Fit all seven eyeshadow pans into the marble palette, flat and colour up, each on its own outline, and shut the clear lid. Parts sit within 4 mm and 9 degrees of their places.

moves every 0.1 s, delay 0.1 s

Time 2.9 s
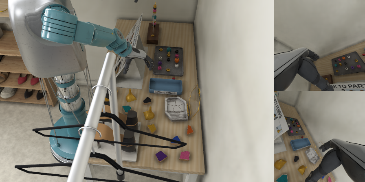C546 R505693468500600500595500532096t515488623i521606624m504606625e446606409 L517666585500600500405500468096t515512623i521394624m504394625e453666613

R502529501e501547489 L501526500e502521509
R502530501499500502500e506534497 L501526501e502520510
R502528501499500502500e507525501 L500523501e503518509
R502524501e505520502 L499519500e504516508
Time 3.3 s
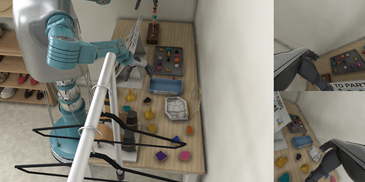C546 R506706469497600499595503532096t515488623i521606624m504606625e448622407 L517677585500600500405500468096t515512623i521394624m504394625e454674617

R501516500500500501500e502512504 L499512499e506512506
R500507500 Le504504504
hold
hold
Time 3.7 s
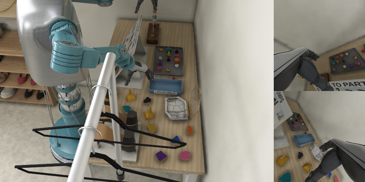C546 R506710469497600499595503532096t515488623i521606624m504606625e448625408 L517679585500600500405500468096t515512623i521394624m504394625e455677618

hold
hold
R508504497500505500500t500503501i500497501m500496500
R517507494500510500500t500509501i500491501m500491500
